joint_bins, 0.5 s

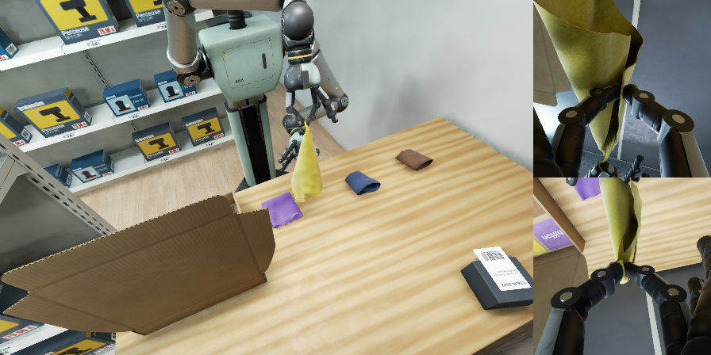R joints 142 -3 -118 80 -72 36 93, 578 22 403, 33 -9 -94, 25 97 0, 0, tips 0 -7 145, 23 78 145, 0 6 148, -23 78 145. L joints 23 31 -76 126 66 -31 -87, 554 50 204, 98 -20 0, 20 98 0, 0, tips 0 9 147, 23 -98 133, 0 -7 148, -23 -98 133. Torso joints 734. Base. Camera 1082 -229 805, -65 15 -74, 35 93 -12

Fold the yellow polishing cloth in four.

127 130 127 128 128 129 125 0 128 128 128 128 128 128 128 128 128 128 128 128 135 147 128 139 106 117 149 1 128 128 128 128 135 132 128 128 128 128 135 132 128 128 128 128
